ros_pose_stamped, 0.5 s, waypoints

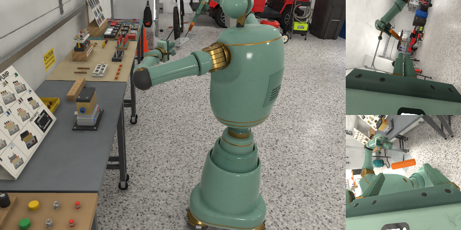R 478 -195 1226, -9 76 -65, 58 -49 -65, 101. L 444 59 1118, 15 -98 12, 2 -12 -99, 5. Base. Camera -545 1318 1567, 53 -69 -49, -78 -63 4
right_pose: {position: {x: 0.4775, y: -0.1951, z: 1.2263}, orientation: {x: -0.858, y: -0.294, z: -0.089, w: 0.412}}
right_gripper: {position: 0.1014}
left_pose: {position: {x: 0.4441, y: 0.0590, z: 1.1185}, orientation: {x: -0.049, y: 0.661, z: -0.747, w: 0.055}}
left_gripper: {position: 0.0047}
base: {forward: 0.0000, left: 0.0000, turn_left: 0.000}

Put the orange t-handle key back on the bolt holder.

right_pose: {position: {x: 0.4771, y: -0.1949, z: 1.2266}, orientation: {x: -0.858, y: -0.294, z: -0.089, w: 0.412}}
left_pose: {position: {x: 0.4437, y: 0.0592, z: 1.1191}, orientation: {x: -0.048, y: 0.659, z: -0.749, w: 0.055}}
left_gripper: {position: 0.0000}
base: {forward: 0.0099, left: 0.0043, turn_left: 0.052}
